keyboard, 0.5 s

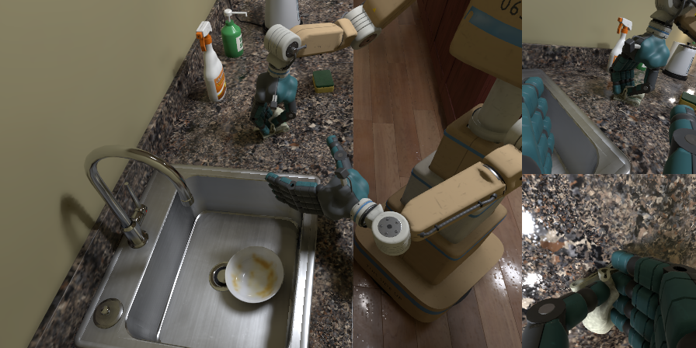R -23 728 823, -15 99 2, -98 -15 13, 0, tips 0 -12 177, 43 14 183, 14 14 183, -14 14 183, -43 14 183. L 63 661 566, -57 11 81, 78 -23 58, 156, tips 0 97 180, 43 -93 183, 14 -93 183, -14 -93 183, -43 -93 183. Camera 1650, -6 77 64, 100 8 0

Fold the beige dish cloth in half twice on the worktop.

R> a21 r6 w5 l2
